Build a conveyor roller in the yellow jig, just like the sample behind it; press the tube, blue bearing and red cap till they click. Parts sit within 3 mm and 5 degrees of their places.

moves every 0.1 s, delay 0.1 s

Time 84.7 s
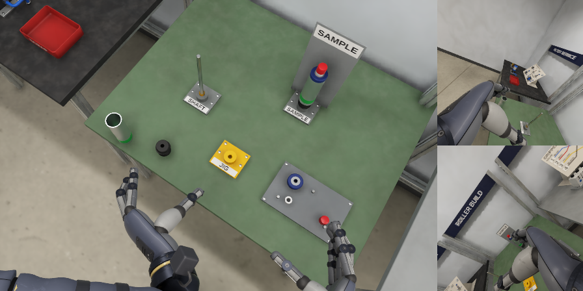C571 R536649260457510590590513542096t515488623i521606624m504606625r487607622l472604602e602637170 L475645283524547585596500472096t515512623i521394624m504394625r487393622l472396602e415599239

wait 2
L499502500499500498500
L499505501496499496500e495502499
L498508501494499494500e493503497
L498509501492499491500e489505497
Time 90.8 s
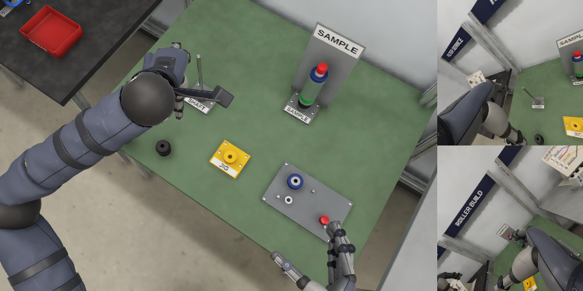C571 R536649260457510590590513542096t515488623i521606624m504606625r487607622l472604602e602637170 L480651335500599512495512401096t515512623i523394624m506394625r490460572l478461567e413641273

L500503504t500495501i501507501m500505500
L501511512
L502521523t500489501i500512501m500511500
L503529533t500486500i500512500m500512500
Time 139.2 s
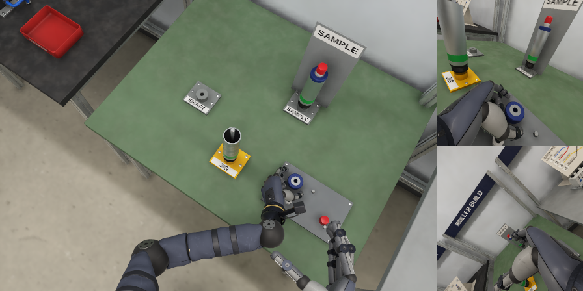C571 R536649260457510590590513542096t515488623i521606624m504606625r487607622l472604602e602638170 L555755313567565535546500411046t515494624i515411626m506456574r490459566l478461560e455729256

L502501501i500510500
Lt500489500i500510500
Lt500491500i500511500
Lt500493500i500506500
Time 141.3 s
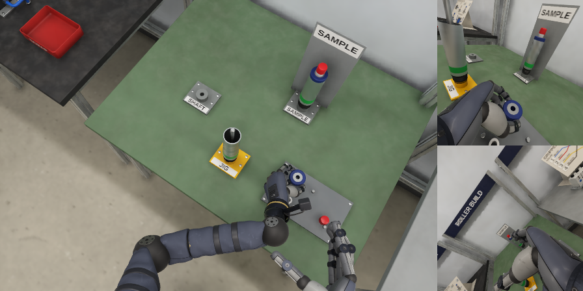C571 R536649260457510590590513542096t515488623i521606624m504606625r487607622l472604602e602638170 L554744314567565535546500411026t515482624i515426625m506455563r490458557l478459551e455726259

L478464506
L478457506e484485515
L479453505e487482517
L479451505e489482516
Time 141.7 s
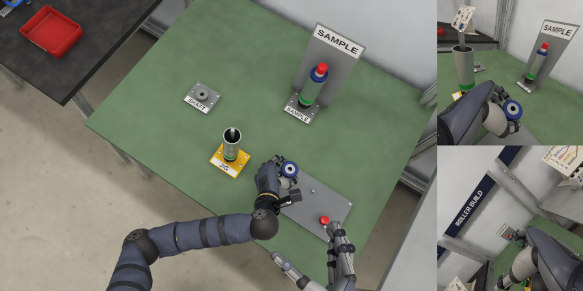C571 R536649260457510590590513542096t515488623i521606624m504606625r487607622l472604602e602638170 L546730316568565535546500411026t515482624i515426625m506455563r490458556l478458551e449723263

L479452504e490483514
L477454505e489482513
L474456506e486481513
L469459509
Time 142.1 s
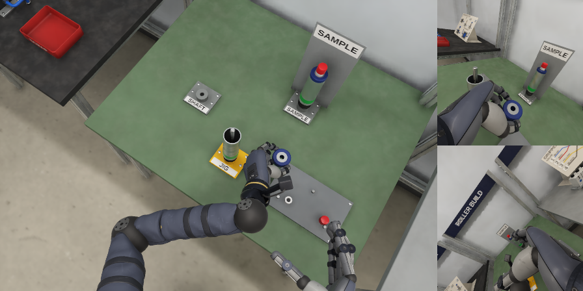C571 R536649260457510590590513542096t515488623i521606624m504606625r487607622l472604602e602638170 L537710318568565535546500411026t515482624i515426625m506455563r490458556l478458551e444715269

L464464514
L460473517
L459481519
L463487520t503480496r500499500e464483498
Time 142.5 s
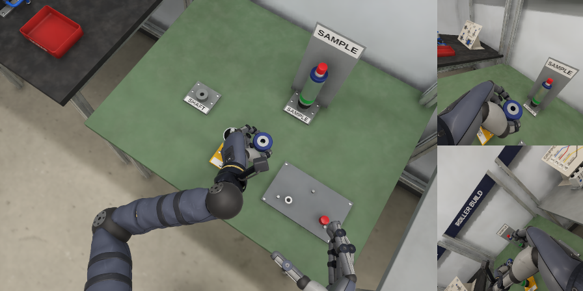C571 R536649260457510590590513542096t515488623i521606624m504606625r487607622l472604602e602638170 L522695323568565535546500411026t515482624i515426625m506455563r490458556l478458551e434708273

L468492520
L477498515
L485502510
L492506505
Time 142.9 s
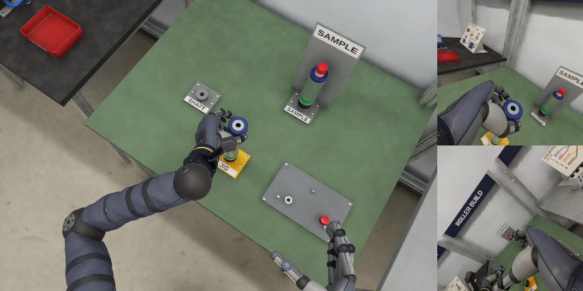C571 R536649260457510590590513542096t515488623i521606624m504606625r487607622l472604602e602638170 L509691331568565535545500411026t516482624i515426625m506455563r490457556l478458551e421702271

L497508501
L500506500
hold
hold
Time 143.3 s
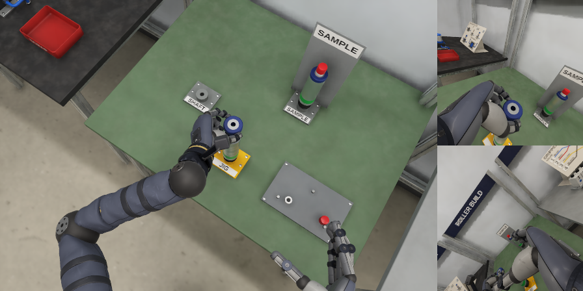C571 R536649260457510590590513542096t515488623i521606624m504606625r487607622l472604602e602638170 L507694333568565535546500411026t516482624i515426625m506455563r490457556l478458551e418702270

L500500499
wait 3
L500503500
L500506501
L499506501
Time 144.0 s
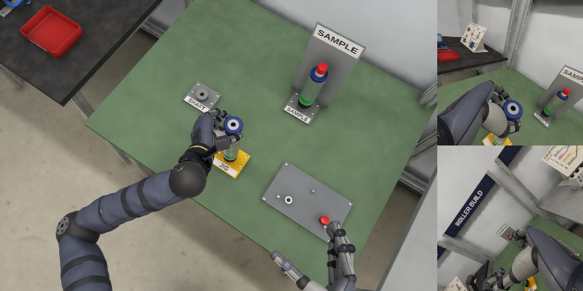C571 R536649260457510590590513542096t515488623i521606624m504606625r487607622l472604602e602638170 L507695332567565535546500411026t516482624i515426625m506455563r490457556l478458551e418702270

L499505501
L500505500
L500505500
L500503500
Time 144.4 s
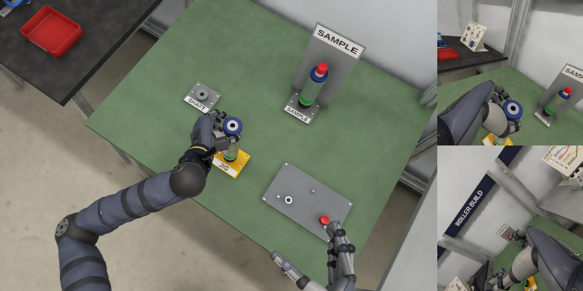C571 R536649260457510590590513542096t515488623i521606624m504606625r487607622l472604602e602638170 L506697333568565535546500411026t516482624i515426625m506455563r490457556l478458551e417703269

L500501500
hold
hold
L500508500t502477495i502522495
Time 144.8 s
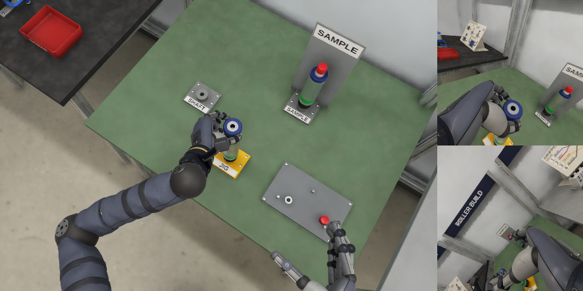C571 R536649260457510590590513542096t515488623i521606624m504606625r487607622l472604602e602638170 L506698333568565535546500411026t516482624i515426625m506455563r490457556l478458551e417704269

L500516500t503472492i503527492
L500521499t502471492i503528492
L500520498t503470492i504529492e495504494
L501516499t502471492
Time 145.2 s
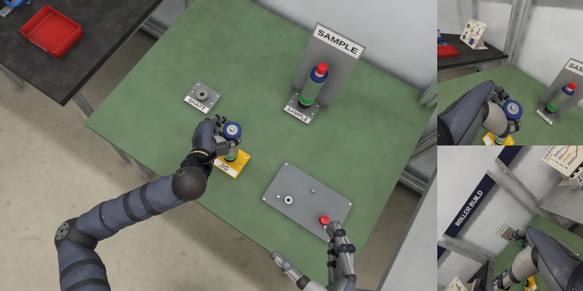C571 R536649260457510590590513542096t515488623i521606624m504606625r487607622l472604602e602638170 L506705333568565535546500411025t516481624i514426625m506455563r490457556l478458551e416706267

L500512500
L500509500
L500506500
L500506500499500500500
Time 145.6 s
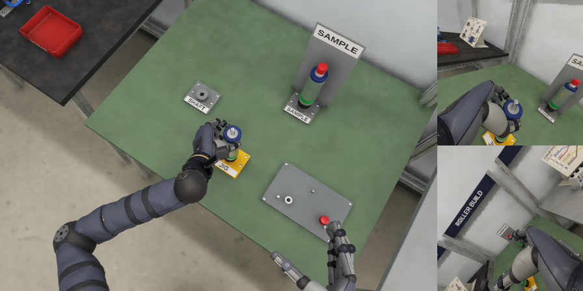C571 R536649259457510590590513542096t515488623i521606624m504606625r487607622l472604602e602638170 L507710333568565535546501411025t516481624i516426626m506455563r490457556l478458551e415707265

L499507500
L500507500
L500505500
L501501501
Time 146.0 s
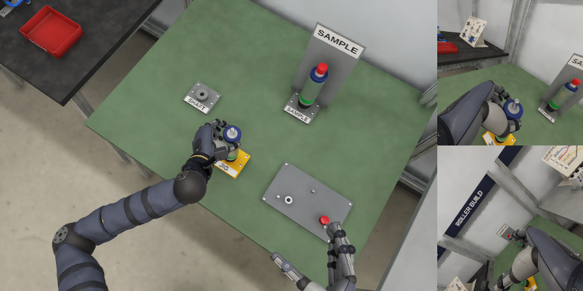C571 R536649259457510590590513542096t515488623i521606624m504606625r487607622l472604602e602638170 L506710333568564535546500411025t517481624i516426626m506455563r490457556l478458551e415708264

L500497501
L500493500
L500490499
L500491499
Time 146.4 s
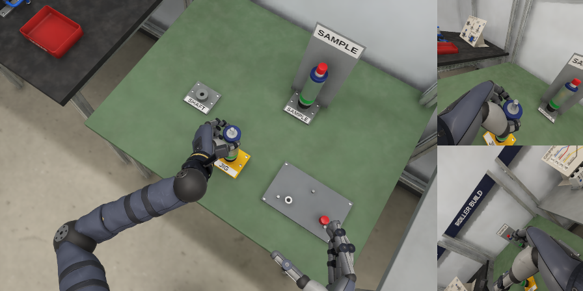C571 R536649260457510590590513542096t515488623i521606624m504606625r487607622l472604602e602638170 L506709333568565534546499411025t515481624i515426626m506455563r490457556l478458551e415707265

hold
L500498500
hold
hold
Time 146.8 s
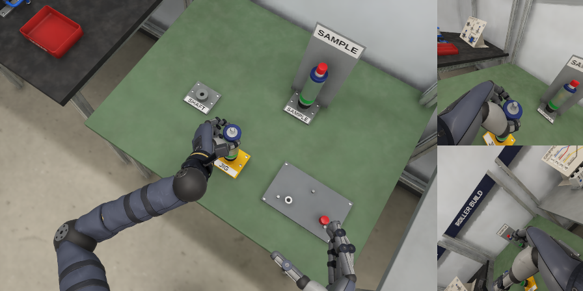C571 R536649260457510590590513542096t515488623i521606624m504606625r487607622l472604602e602638170 L506707333568565534546500411025t515481624i515426626m506455563r490457556l478458551e416707266

L500502500
L500505500
L500506499
L499503499t502479495i502522495
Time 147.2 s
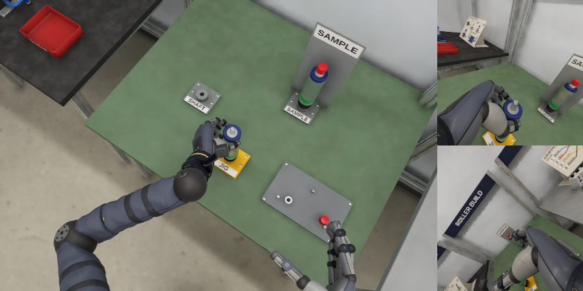C571 R536649260457510590590513542096t515488623i521606624m504606625r487607622l472604602e602638170 L506709333568565534546500411025t515481624i515426626m506455563r490457556l478458551e416707265

L500501499t501493499i501508499
Lt500501500i500499500
Lt500502500i501498500
Lt500503500i500497500
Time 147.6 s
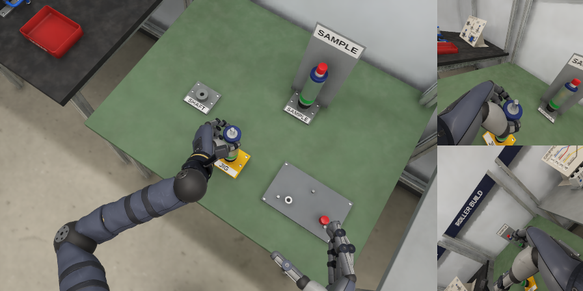C571 R536649260457510590590513542096t515488623i521606624m504606625r487607622l472604602e602638170 L506710333568565534546500411028t515483624i515424626m506455563r490457556l478458551e416708265

Lt500504500i500496500
Lt500511500i500490500m500501505r500502503l500502504
Lt500512500i500488500m500502507r500503504l500501503
Lm500502507r500502507l501502506
Lm500500506l500501503
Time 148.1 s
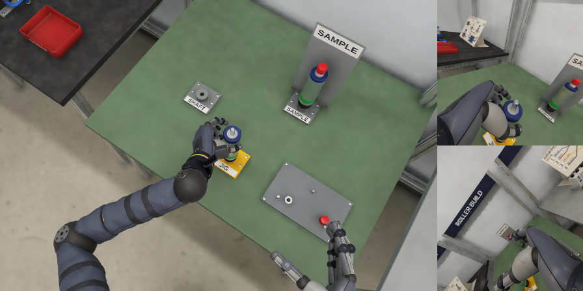C571 R536649260457510590590513542096t515488623i521606624m504606625r487607622l472604602e602638170 L506709333568565534546500411043t515493624i515414626m506457567r490459559l478460553e416708265

Lm500499504r500501503l500500503
Lm500499503r500500502l500500502
Lr500500502
hold
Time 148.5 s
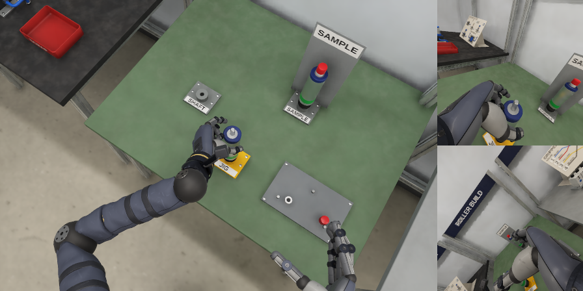C571 R536649260457510590590513542096t515488623i521606624m504606625r487607622l472604602e602638170 L506710333568565534546500411049t515497624i515410626m506456574r490460565l478460558e416708265

Lr500500502l501500501
L498500499r500500501
L492501491
L486503482e478491491
L482507471500502501500
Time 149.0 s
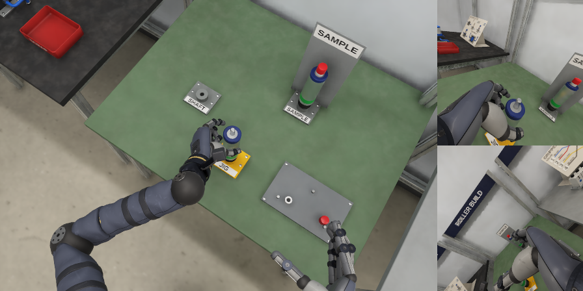C571 R536649260457510590590513542096t515488623i521606624m504606625r487607622l472604602e602638170 L504710330568565534546500411049t515497624i515410626m506456574r490460566l479460559e414707264

L484513464499503502500t500498500i500502500
L494520463499503503500t500494500i500504500
L507526466499503503500t500497500i500501500
L522530471499504503500t500495500i500503500
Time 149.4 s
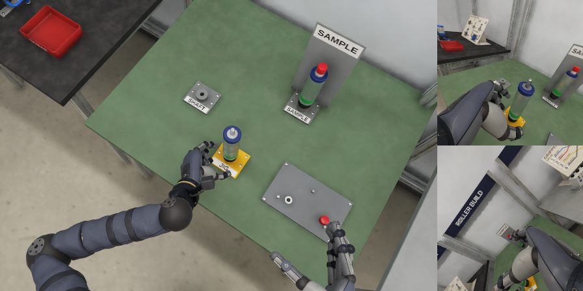C571 R535649259457510590590513542096t515488623i521606624m504606625r487607622l472604602e602638170 L500718314567568531542500409044t515493624i515412626m506456574r490460566l479460559e403706256

L532532475498504503500t500492500i500507500e525527498
L539532477498505503500t500489500i500510500e534530500
L542532478499505504500t500490500i500510500e538531498
L543531481499505504500t500498500i500503500e540529497
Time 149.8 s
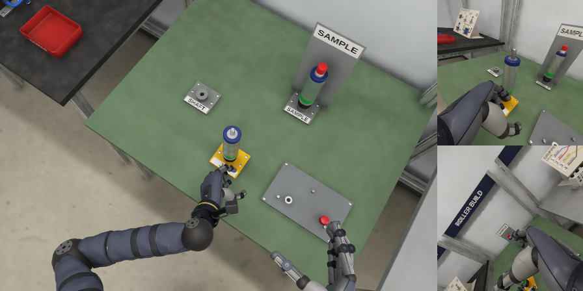C571 R536649260457510590590513542096t515488623i521606624m504606625r487607622l472604602e602638170 L514731305565571526536500407031t515485624i515420626m506456574r490460566l479460559e412716255

L542528484499504503500t501489498i501512498m500500498r500500498l500500499e538524496
L538525486499504502500t500498500i500504500m500500501r499500500l500501501
L532521487499503502500t501493499i501510498m500500499r500500499l500501500
L524516490499502501500t500503501i499497501m500500501r500500501l500500501
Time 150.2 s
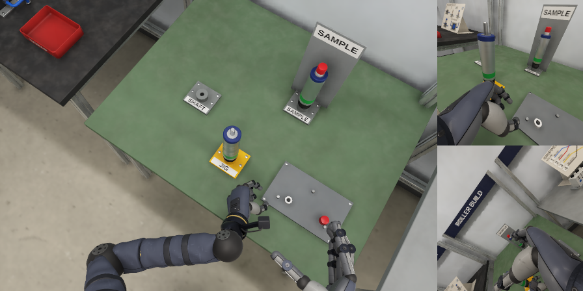C571 R536649260457510590590513542096t515488623i521606624m504606625r487607622l472604602e602637170 L531742298564574521531500405020t515478624i516429625m506457574r490460565l479461559e429727254

L517511493i499497500
L508506496
hold
hold
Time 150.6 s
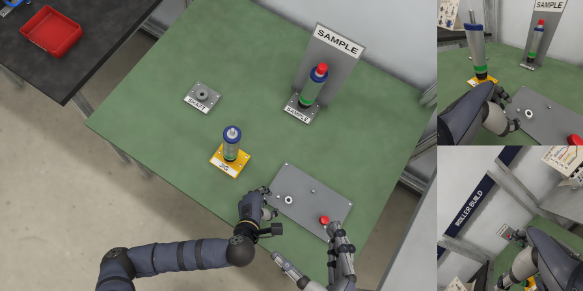C571 R536649260457510590590513542096t515488623i521606624m504606625r487607622l472604602e602638170 L537746295563575520530500404023t515479624i515427625m506456574r490460566l479461560e436731251

hold
hold
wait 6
L507507503
L514513505
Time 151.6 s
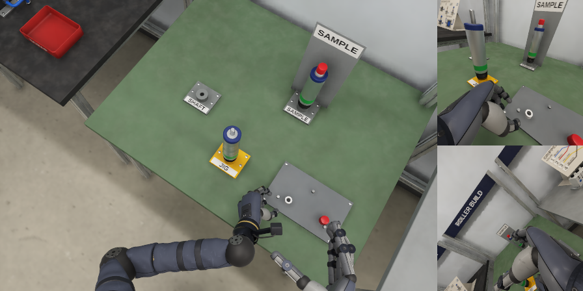C571 R536649260457510590590513542096t515488623i521606624m504606625r487607622l472604602e602638170 L537747295563575520530500404023t515480624i515427625m506456574r490460566l479461560e436731251

L520517506
L522518507e520503501
L520517505
L515514504
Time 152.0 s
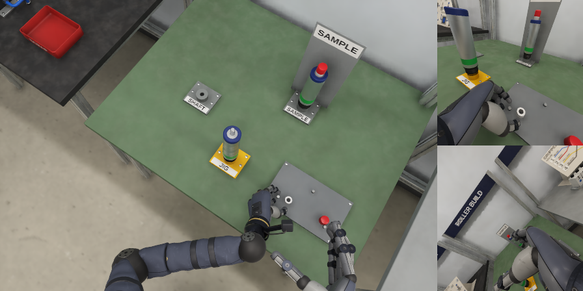C571 R536649260457510590590513542096t515488623i521606624m504606625r487607622l472604602e602638170 L545754298563575520530500404023t515480624i515427625m506456574r490460566l479461560e443732251

L510510502
L506505502500500501500t500495500i500503500
L504502501t500494500i500504500
L502501500i500504500
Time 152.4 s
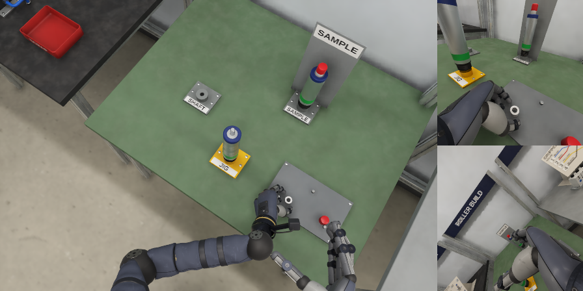C571 R536649260457510590590513542096t515488623i521606624m504606625r487607622l472604602e602638170 L549758299563575519530500404020t516478625i515428625m506456574r490460566l479461560e447733250

L501501500t499495500i500504500
Lt499495500i500504500
Lt499495500i500504500
Lt499495500i500504500
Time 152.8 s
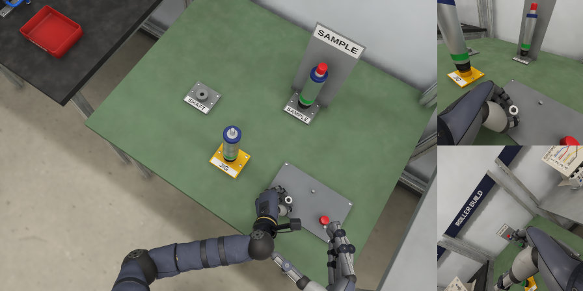C571 R536649259457510590590513542096t515488623i521606624m504606625r487607622l472604602e602638170 L550758299563575519529500404011t516471625i515433625m506456574r490460566l479461560e448733250

Lt499495500i500504500
Lt498495499i500505500
Lt499497499i500503500
Lt499493498i501507498m500500498r500500498l500500499
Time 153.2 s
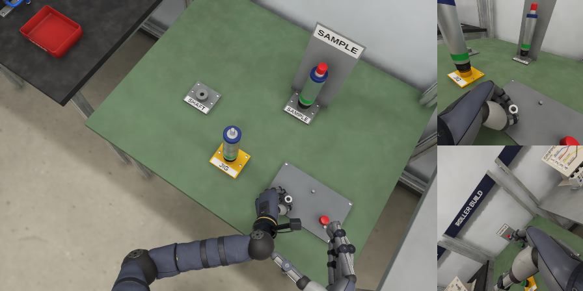C571 R536649259457510590590513542096t515488623i521606624m504606625r487607622l472604602e602638170 L550758299563575520530500404008t516469625i515435626m506456574r490460566l479461560e448733250

Lt500489496i501511496m500500497r500500497l501500497
L500500500t501488496i502511496m500500497
L500495500t501487496i502511497m500500497r500500497l501499497
L501489500t500491498i501507498m500500497r500500497
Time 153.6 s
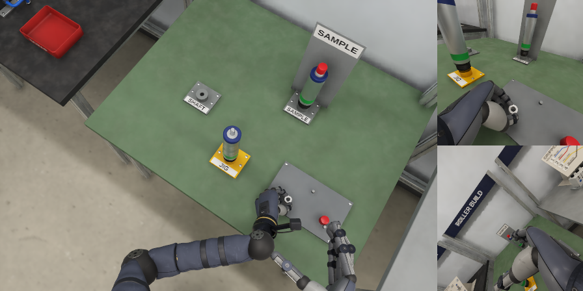C571 R536649260457510590590513542096t515488623i521606624m504606625r487607622l472604602e602638170 L550758299563576519530500404007t516468624i515437625m507456571r490460563l479461557e448733250

L501482500t499494499i500505499m500500497r500500497l500500498
L501479500m500500497r500499497l500500498
L501481500t500494499m500500497
L501486500m500500499l500499499
